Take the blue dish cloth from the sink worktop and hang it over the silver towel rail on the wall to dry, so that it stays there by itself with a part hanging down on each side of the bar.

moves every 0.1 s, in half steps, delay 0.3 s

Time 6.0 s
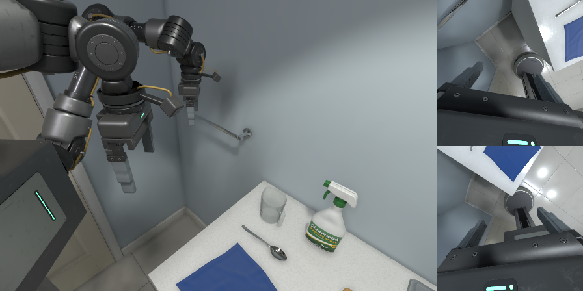C534 R461567331500600500498500400110e416504275 L478586426500600500498500400110e415516432

hold
R500504500 L500502500
R500512500e500512500 L500512500e500512500
R500524500e498526499 L500524500e500526500
R500534500e497538501 L500534500e501536498
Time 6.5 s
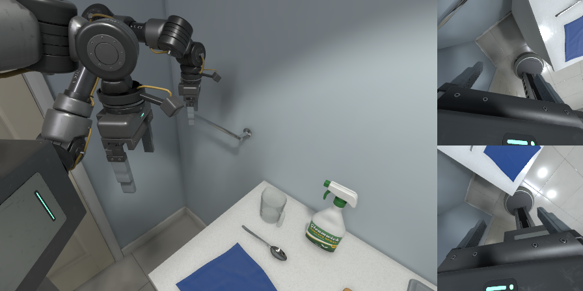C534 R461567331500600500498500400110e416504275 L478586426500600500498500400110e415516432

R501544498e503542499 L500544500e500542500
R501552498e506544496 L500554500e499548506
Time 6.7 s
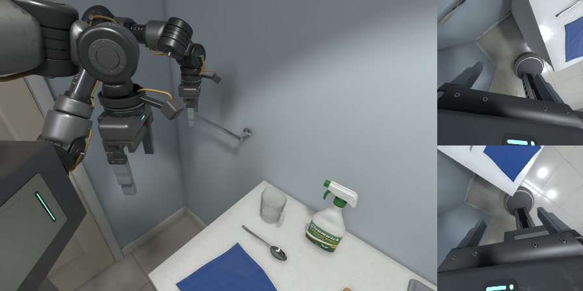C534 R461570331500600500498500400110e416507274 L478588426500600500498500400110e415518432

R500550500e506542496 L501550498e501546507
R498544499e503540499 L501544498e501542503
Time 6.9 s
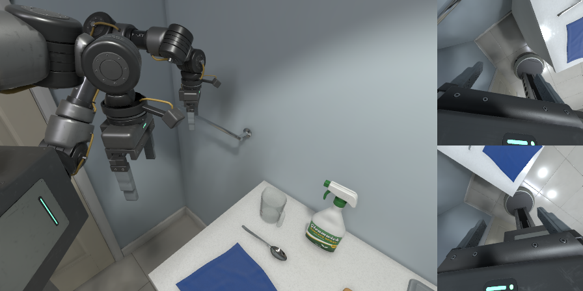C534 R462575331500600500498500400110e417511274 L478593426500600500498500400110e415523432

R498536499e498540499 L498536499e498538499
R498538499e497540501 L498538499e498540499
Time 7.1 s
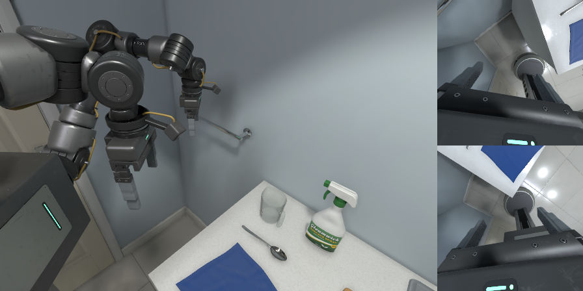C534 R462581331500600500498500400110e417516274 L478599426500600500498500400110e415528433

R500540500e500540500 L498540499e500540500
R500538500e500540500 L500538500e500540500
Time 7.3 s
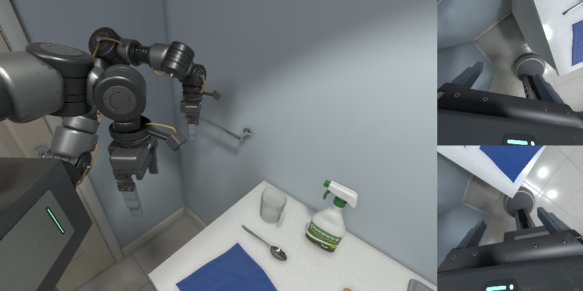C534 R461585331500600500498500400110e417520274 L478604426500600500498500400110e415533433

R500540500e500540500 L500538500e500540500
R500540500e500540500 L500540500e500540500
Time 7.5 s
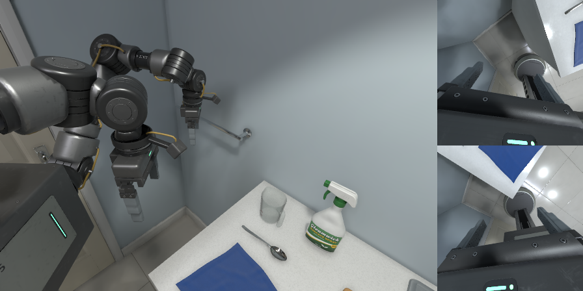C534 R461589331500600500498500400110e417525274 L478608426500600500498500400110e415537433

R500540500e500540500 L500540500e500540500
R500538500e500540500 L500538500e500540500
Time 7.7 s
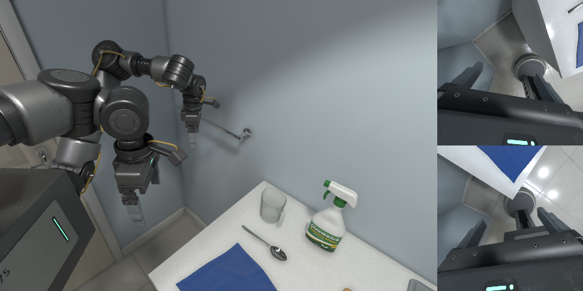C534 R461594331500600500498500400110e417529274 L478612426500600500498500400110e415541433

R501536498e498540499 L501536498e499538497
R500540500e500540500 L499540497e500540500
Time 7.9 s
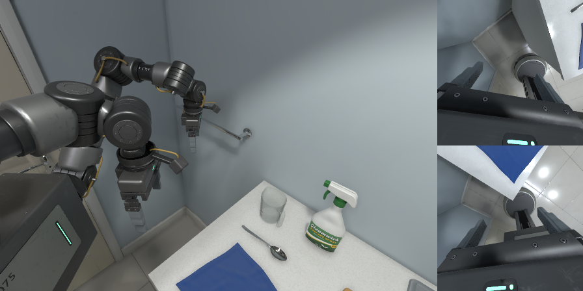C534 R461598331500600500498500400110e417533274 L478617426500600500498500400110e415546433

R498540499e500540500 L498540499e500540500
R498540499e500540500 L500538500e500540500
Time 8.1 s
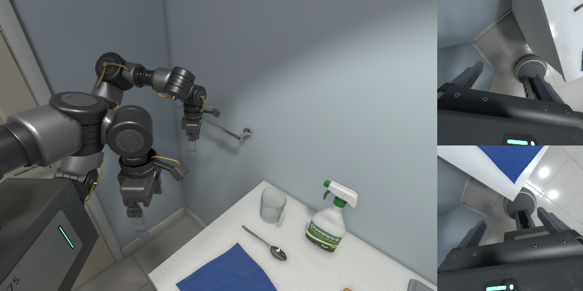C534 R462602331500600500498500400110e417538274 L478621426500600500498500400110e415550433

R500534500e495540502 L500532500e500536496
R500522500e491534505 L500524500e499530493
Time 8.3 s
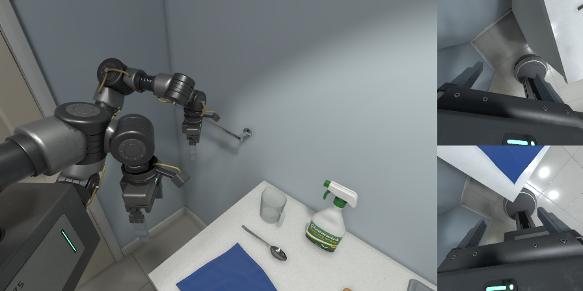C534 R461607331500600500498500400110e417542274 L478625426500600500498500400110e415555433

R498510499e494520504 Le498516495
hold
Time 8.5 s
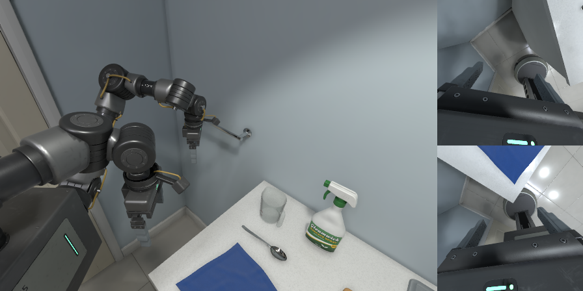C534 R462611331500600500498500400110e417546274 L478629426500600500498500400110e415559432

R501502498
hold
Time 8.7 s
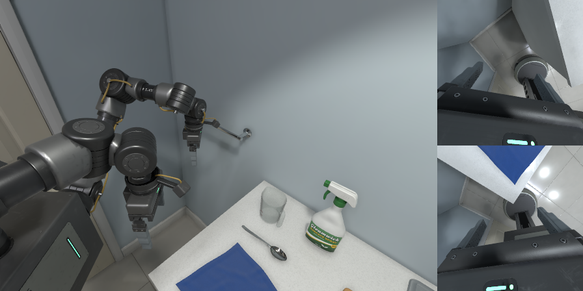C534 R461612331500600500498500400110e416549275 L478631426500600500498500400110e415561432

hold
R500500500 L508508482497508496500
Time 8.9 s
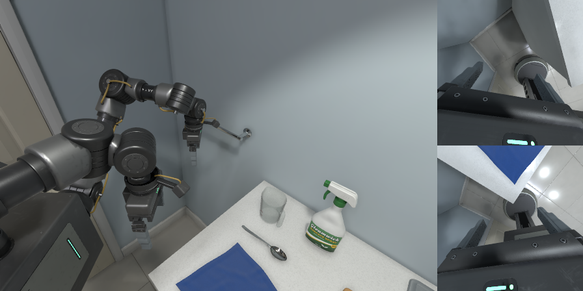C534 R461612331500600500498500400110e416549275 L478630426500600500498500400110e415561431

L518512462493518492496
L524516447491524491500
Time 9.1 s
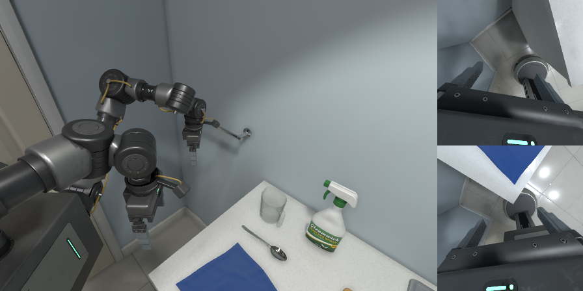C534 R462612331500600500498500400110e416549275 L478630426500600500498500400110e415561432

L529518438488528488494
L531518433486530487500
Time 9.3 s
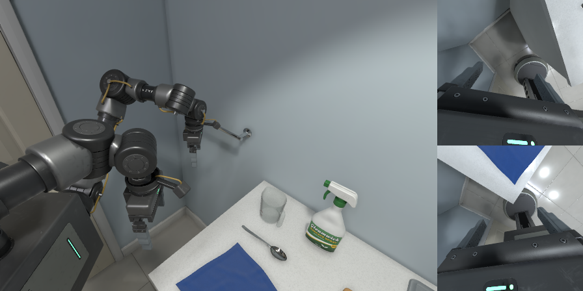C534 R461612331500600500498500400110e416549275 L480632422503600497491498400110e415562433

L530518435488530488497
L530518435488530488500
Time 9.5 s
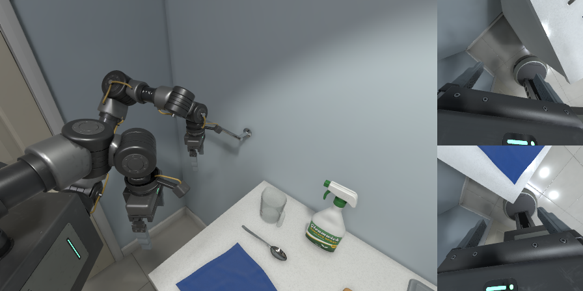C534 R461612331500600500498500400110e416549275 L483634415506600493481494402104e416563434

L531520433486532487500
L531518433486530487500
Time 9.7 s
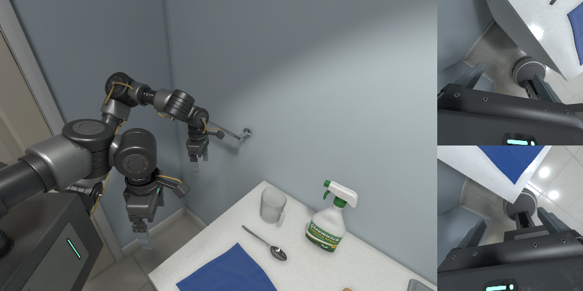C534 R461612331500600500498500400110e416549275 L487636408509599488470491405101e418565435

L530518435487530485495
L529518434487530485500
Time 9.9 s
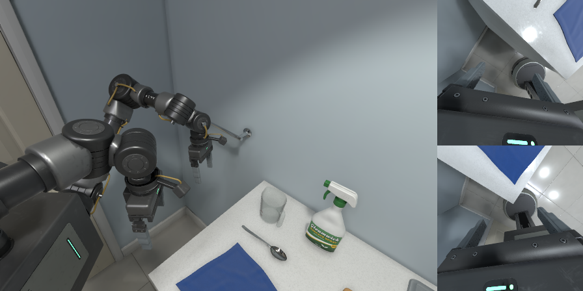C534 R461612331500600500498500400110e416549275 L490638401512598482458489410101e421567436

L529518434486532487500
L529518434486532487500
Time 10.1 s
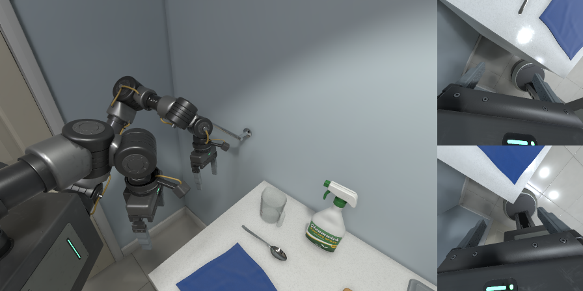C534 R462612331500600500498500400110e416549275 L493640394514596476448487416096e423569437

L531518433486530487495
L531516433486530487500
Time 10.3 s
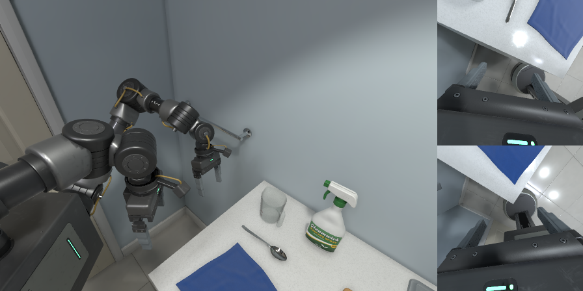C534 R461612331500600500498500400110e416549275 L496642387516594470438486423096e427571437

L529516434486530487500
L529518434487530485500
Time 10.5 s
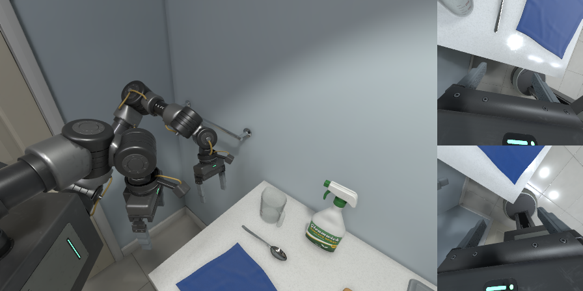C534 R461612331500600500498500400110e416549275 L500644379516592464429486432091e431573436

L529518434487530485495
L529516434488532488500
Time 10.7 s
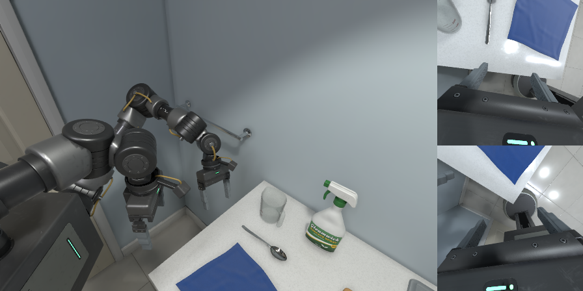C534 R462612331500600500498500400110e416549275 L503646372516589458421486441091e435575435

L529516434488532488500
L527518433486530487500
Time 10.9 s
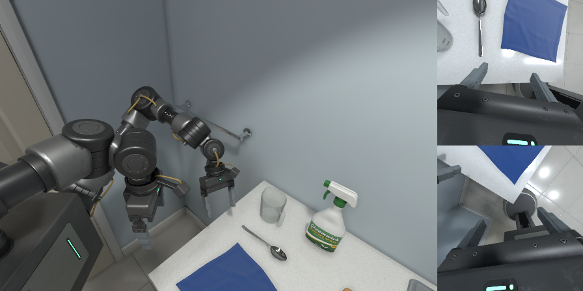C534 R461612331500600500498500400110e416549275 L506648365515586452414488451086e439578433

L526518435486530487495
L528518436486530487500
